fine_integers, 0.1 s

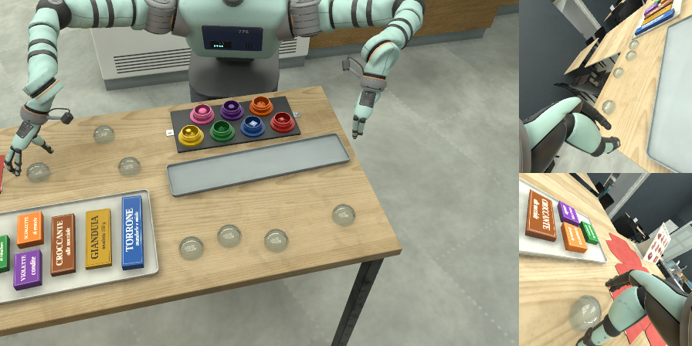R 665 -490 854, 0 0 -100, 77 -64 0, 81, tips 13 -11 103, 18 89 104, 3 89 105. L 596 337 933, 0 0 -100, -97 26 0, 8, tips 13 -25 105, 13 -54 106, 5 -37 62. Base. Camera 1514 69 1822, -65 2 -76, -1 100 3
66530,-48967,85417,-28447,-13325,19,8060,1266,-1076,10311,1809,8904,10427,331,8948,10495,59645,33746,93287,-19128,24912,-47,799,1300,-2472,10470,1286,-5406,10568,512,-3657,6216,0,0,0

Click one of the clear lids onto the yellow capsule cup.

66595,-49119,84746,-28457,-13329,32,7270,1266,-274,10412,1809,8404,10527,330,8390,10511,59642,33763,93282,-19132,24916,-60,853,1291,-2460,10472,1261,-5440,10564,506,-3669,6188,0,-2,0
